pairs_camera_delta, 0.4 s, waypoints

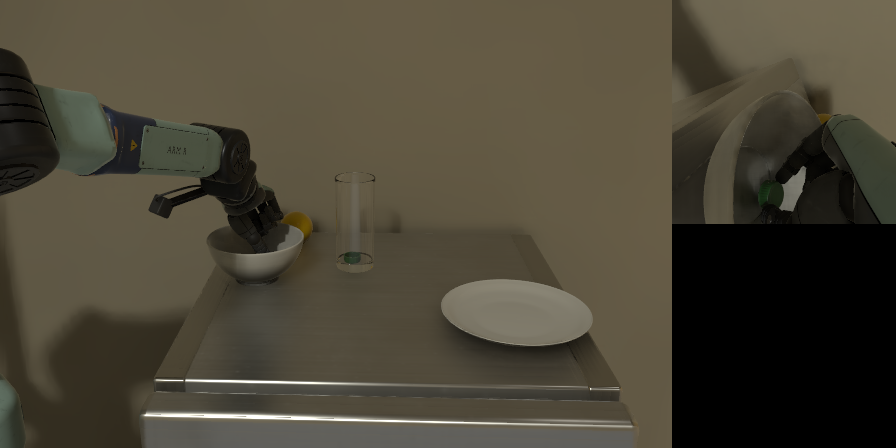R -110 47 1112, 42 82 38, -21 -33 92, 12, tips 15 27 124, 15 64 126, 6 45 65, -10 41 58, -22 41 52. Camera 449, -1 -94 -33

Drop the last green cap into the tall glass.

position x=-3 y=-76 z=-26 rotation rx=+0.0 ry=+0.7 rz=+0.3 grip=-12 thumb thumb_x=+1 thumb_y=+8 thumb_z=-1 index index_x=+1 index_y=-8 index_z=-2 middle middle_x=+0 middle_y=+0 middle_z=+0 ring ring_x=+0 ring_y=-1 ring_z=+1 little little_x=+1 little_y=-1 little_z=+1
